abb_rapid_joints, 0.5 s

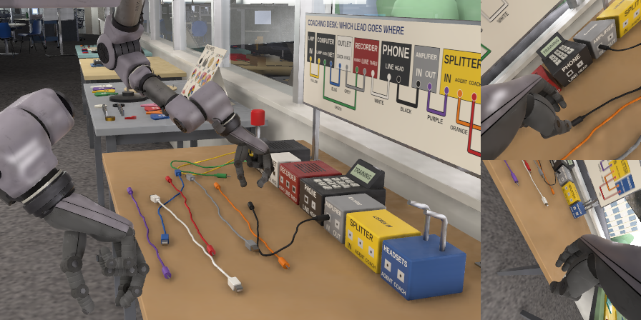R joints 6 11 100 37 -78 -78, 498 -274 928, 32 -18 -93, 29 95 -8, 29, tips 15 25 124, 22 69 125, 5 69 126, -11 40 67, -27 38 59. L joints -46 13 115 -27 -53 73, 191 390 868, -2 -2 -100, -65 -76 3, 25, tips 15 -27 125, 22 -66 126, 5 -67 126, -11 -40 67, -27 -38 59. Torso joints 603. Base. Camera 1070 -681 1291, -63 73 -26, 76 65 0
T_ROB_R: MoveAbsJ [5.8,11.4,100.3,36.9,-77.6,-77.9], vmax, fine, tool0;
T_ROB_R: g_MoveTo 29.2;
T_ROB_R: Set_thumb [15.4,24.6,124.4];
T_ROB_R: Set_index [22.4,68.7,125.5];
T_ROB_R: Set_middle [5.0,68.8,125.5];
T_ROB_R: Set_ring [-11.3,40.1,66.5];
T_ROB_R: Set_little [-27.1,38.0,59.1];
T_ROB_L: MoveAbsJ [-45.9,12.8,115.4,-26.7,-53.1,73.2], vmax, fine, tool0;
T_ROB_L: g_MoveTo 24.9;
T_ROB_L: Set_thumb [15.2,-27.0,124.9];
T_ROB_L: Set_index [22.2,-66.4,125.7];
T_ROB_L: Set_middle [5.0,-67.5,125.6];
T_ROB_L: Set_ring [-11.3,-40.4,66.5];
T_ROB_L: Set_little [-27.1,-37.7,59.5];
Set_torso [603.4];
Set_base [0.0,0.0,0.0];

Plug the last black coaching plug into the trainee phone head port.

T_ROB_R: g_MoveTo 28.9;
T_ROB_R: Set_thumb [15.4,24.4,124.4];
T_ROB_R: Set_index [22.2,68.8,125.5];
T_ROB_R: Set_ring [-11.2,40.1,67.3];
T_ROB_R: Set_little [-27.2,38.0,59.2];
T_ROB_L: MoveAbsJ [-42.4,9.9,106.4,-29.9,-47.2,74.3], vmax, fine, tool0;
T_ROB_L: g_MoveTo 4.0;
T_ROB_L: Set_thumb [16.1,-37.1,122.1];
T_ROB_L: Set_index [21.9,-59.9,124.0];
T_ROB_L: Set_middle [5.0,-61.1,124.0];
T_ROB_L: Set_ring [-11.3,-39.9,64.5];
T_ROB_L: Set_little [-27.1,-37.6,57.3];
Set_base [0.1,0.2,0.0];
